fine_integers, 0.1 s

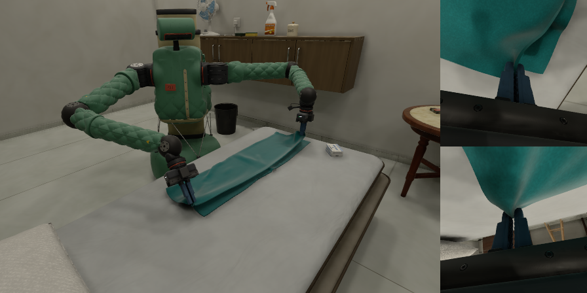R 946 117 68, 57 36 -74, -53 85 0, 5. L 406 702 76, 3 -3 -100, -71 71 -4, 3. Camera 1639 200 614, -90 3 -44, 4 100 -2
94603,11736,6844,-6699,23298,2595,483,40584,70201,7579,-11945,28830,-607,299

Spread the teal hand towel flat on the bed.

93896,10726,8942,-6711,23318,2593,0,40060,69172,9579,-11880,28662,-1370,61
